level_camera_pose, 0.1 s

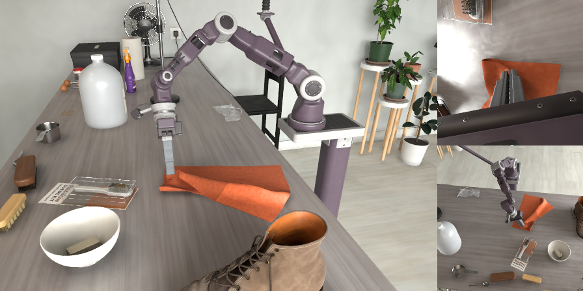R -139 480 816, 11 88 -47, -19 48 86, 3. Camera 510, 0 44 90, 100 0 0
R465620454511588453481548586003

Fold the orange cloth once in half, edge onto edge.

R464620453509591459482542589006
